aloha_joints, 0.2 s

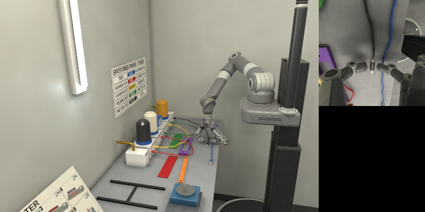R joints 75 74 53 137 -120 61 -131, 360 -83 817, -2 5 -100, -100 8 3, 23, tips 0 -24 157, 30 123 159, 0 22 160, -30 125 157. Torso joints 867. Base. Camera 229 1478 1570, 27 -91 -30, -96 -28 -3
[1.306, 1.298, 0.933, 2.396, -2.098, 1.060, -2.285, 0.15, 0.000, -0.024, 0.157, 0.030, 0.123, 0.159, 0.000, 0.022, 0.160, -0.030, 0.125, 0.157, 0.867, 0.000, 0.000, 0.000]

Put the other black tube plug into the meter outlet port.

[1.292, 1.324, 0.903, 2.381, -2.138, 1.054, -2.269, 0.16, 0.000, -0.025, 0.158, 0.030, 0.125, 0.157, 0.000, 0.023, 0.160, -0.030, 0.125, 0.156, 0.868, 0.000, 0.000, 0.000]
